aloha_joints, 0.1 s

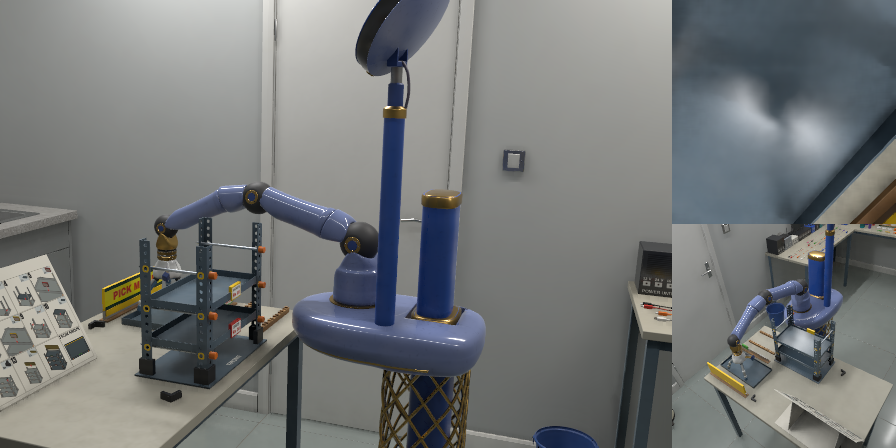R joints 6 68 12 50 -12 63 4, 689 -17 27, 0 0 -100, 100 0 0, 142, tips 0 -92 141, 80 46 141, -80 46 141. Torso joints 589. Base. Camera -496 1843 738, 32 -93 -20, -94 -33 3
[0.109, 1.188, 0.202, 0.866, -0.210, 1.105, 0.065, 1.00, 0.000, -0.092, 0.141, 0.080, 0.046, 0.141, -0.080, 0.046, 0.141, 0.589, 0.000, 0.000, 0.000]

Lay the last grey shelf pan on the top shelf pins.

[0.109, 1.200, 0.200, 0.868, -0.210, 1.089, 0.065, 1.00, 0.000, -0.092, 0.141, 0.079, 0.046, 0.140, -0.079, 0.046, 0.141, 0.589, 0.000, 0.000, 0.000]
